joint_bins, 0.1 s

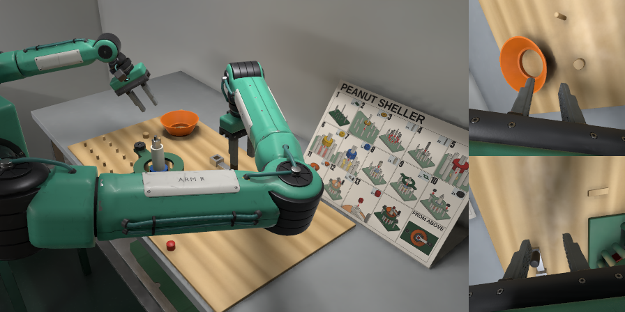R joints 80 37 -76 93 -98 98 -28, 631 -189 132, 0 0 -100, -99 14 0, 45. L joints 66 50 -63 97 77 -71 -93, 678 239 114, 33 -34 -88, -62 62 -48, 35. Torso joints 631. Camera -71 -777 723, 63 55 -54, 66 -75 1

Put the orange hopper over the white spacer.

128 128 128 128 128 128 128 105 126 125 127 124 125 132 127 70 128
